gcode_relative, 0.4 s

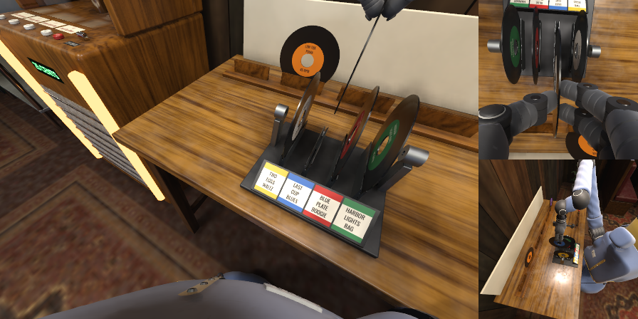R 468 -141 1069, 3 4 -100, 41 91 4, 0, tips 0 -11 176, 15 8 178, -15 8 178. Base. Head 8 50. Camera 129 7 1116, 64 9 -77, 14 -99 0

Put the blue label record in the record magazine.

G91 G1 X-34.9 Y15.6 Z-34.1
